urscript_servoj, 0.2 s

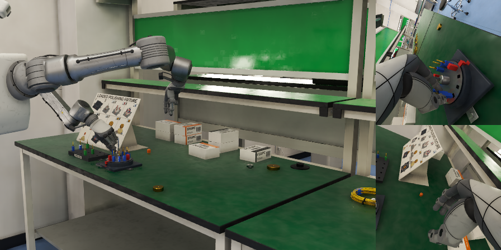R joints 80 85 -81 98 118 -46 -19, 661 -396 242, -5 8 -100, 75 66 2, 40, tips 14 23 134, 26 79 135, 7 79 135, -11 43 71. L joints 85 27 -110 101 4 -12 46, 535 -171 69, 42 -25 -87, 34 93 -11, 0, tips 17 -41 134, 17 -63 135, 7 -48 68, -11 -47 60. Torso joints 674. Base. Camera -944 -1372 515, 86 47 -18, 48 -88 0
servoj([1.3941, 1.4771, -1.4143, 1.7018, 2.0573, -0.8025, -0.3330]) # right
rq_move(157) # right
set_thumb([0.014, 0.023, 0.134]) # right
set_index([0.026, 0.079, 0.135]) # right
set_middle([0.007, 0.079, 0.135]) # right
set_ring([-0.011, 0.043, 0.071]) # right
servoj([1.4803, 0.4696, -1.9276, 1.7616, 0.0639, -0.2019, 0.8007]) # left
rq_move(255) # left
set_thumb([0.017, -0.041, 0.134]) # left
set_index([0.017, -0.063, 0.135]) # left
set_middle([0.007, -0.048, 0.068]) # left
set_ring([-0.011, -0.047, 0.060]) # left
set_torso([0.674])
set_base([0.000, 0.000, 0.0000])

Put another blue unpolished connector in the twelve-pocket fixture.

rq_move(156) # right
set_thumb([0.014, 0.022, 0.133]) # right
set_middle([0.007, 0.078, 0.135]) # right
servoj([1.4708, 0.4665, -1.9266, 1.7536, 0.0603, -0.2005, 0.7961]) # left
set_thumb([0.022, -0.081, 0.112]) # left
set_index([0.025, -0.025, 0.112]) # left
